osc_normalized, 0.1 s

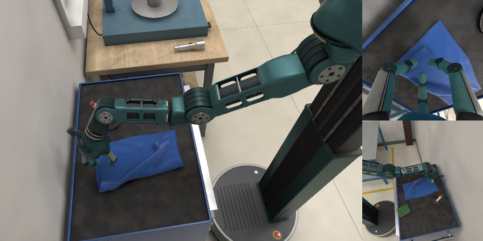R 706 -11 63, -1 0 -100, -91 -42 1, 29, tips 0 -23 153, 19 11 153, -20 11 153. Camera 508 458 927, -9 -56 -82, -99 15 0

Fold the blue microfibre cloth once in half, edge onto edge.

[0.000, 0.000, 0.000, 0.000, 0.000, 0.000, 0.61, 0.000, 0.000, 0.000, 0.000, 0.000, 0.000, 0.000, 0.000, 0.000]
